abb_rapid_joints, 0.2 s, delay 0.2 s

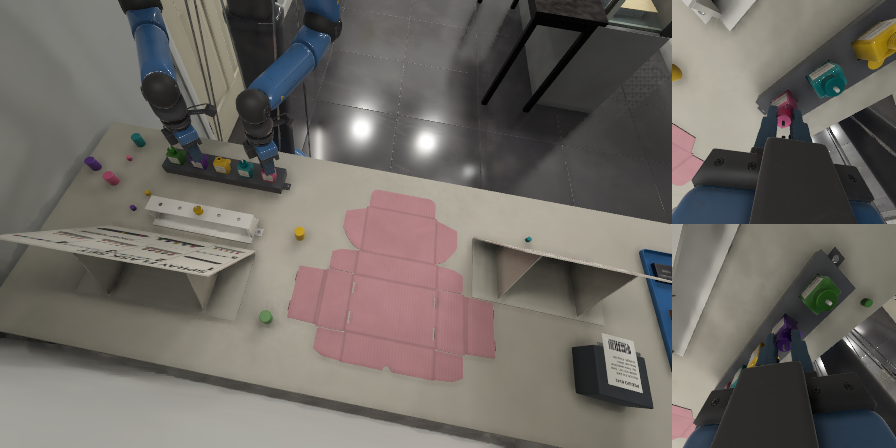R joints -32 -13 107 0 -94 73, 311 -73 86, 0 -1 -100, -66 -75 0, 22. L joints -17 -18 111 0 -92 -31, 310 143 88, 0 0 -100, -75 -67 0, 21. Torso joints 845. Base. Camera 813 396 827, -44 -3 -90, -18 98 6
T_ROB_R: MoveAbsJ [-32.0,-13.2,106.7,-0.4,-93.5,72.9], vmax, fine, tool0;
T_ROB_R: g_MoveTo 21.6;
T_ROB_L: MoveAbsJ [-17.4,-18.4,111.0,0.1,-92.4,-30.8], vmax, fine, tool0;
T_ROB_L: g_MoveTo 21.3;
Set_torso [845.0];
Set_base [0.0,0.0,0.0];

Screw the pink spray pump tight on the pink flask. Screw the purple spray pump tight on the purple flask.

T_ROB_R: MoveAbsJ [-31.9,-13.1,106.5,-0.2,-93.5,128.2], vmax, fine, tool0;
T_ROB_R: g_MoveTo 11.5;
T_ROB_L: MoveAbsJ [-17.4,-18.3,110.9,0.0,-92.4,-85.8], vmax, fine, tool0;
T_ROB_L: g_MoveTo 12.3;
Set_base [0.1,0.2,0.0];
